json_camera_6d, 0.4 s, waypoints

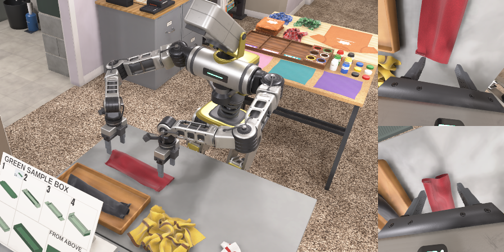R -310 84 1648, -4 80 59, 52 -49 70, 77. L -89 169 1551, -5 80 59, 51 -49 71, 73. Base. Camera 1952, 5 -80 -59
{"right": {"position": [-0.310, 0.084, 1.648], "rotation": [-0.855, -0.337, 0.393, 0.516, -0.491, 0.702], "gripper": 0.077}, "left": {"position": [-0.089, 0.169, 1.551], "rotation": [-0.858, -0.338, 0.387, 0.511, -0.491, 0.705], "gripper": 0.073}, "base": [0.000, 0.000, 0.000]}

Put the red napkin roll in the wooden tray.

{"right": {"position": [-0.308, 0.102, 1.666], "rotation": [-0.857, -0.336, 0.392, 0.514, -0.492, 0.703], "gripper": 0.070}, "left": {"position": [-0.091, 0.189, 1.572], "rotation": [-0.858, -0.338, 0.387, 0.511, -0.491, 0.706], "gripper": 0.070}, "base": [0.000, 0.000, 0.000]}
